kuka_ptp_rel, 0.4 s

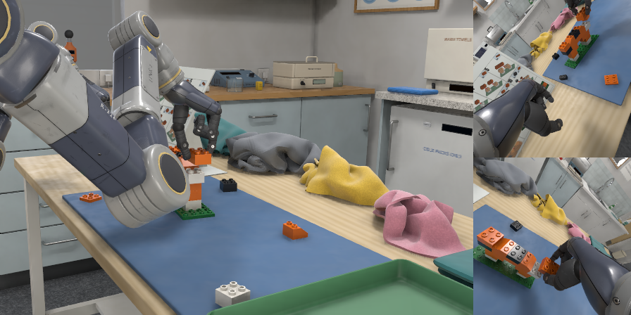R joints -13 48 -42 95 -1 -112 55, 477 45 134, 1 -1 -100, 99 -11 1, 15, tips 14 26 125, 15 68 126, 6 45 63, -10 42 56, -22 42 51. L joints 70 34 -24 107 57 -114 -43, 378 391 122, 0 -1 -100, -86 51 -1, 25, tips 15 -19 124, 15 -75 125, 6 -44 74, -10 -40 66, -21 -39 59. Torso joints 535. Base. Camera 44 -829 338, 50 84 -22, 86 -51 2

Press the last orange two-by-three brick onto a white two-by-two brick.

R: PTP_REL {A1 -0.92, A2 -1.08, A3 -0.58, A4 -1.35, A5 -0.97, A6 1.15, A7 1.61}
R: GRIP(0.0)
L: GRIP(25.3)
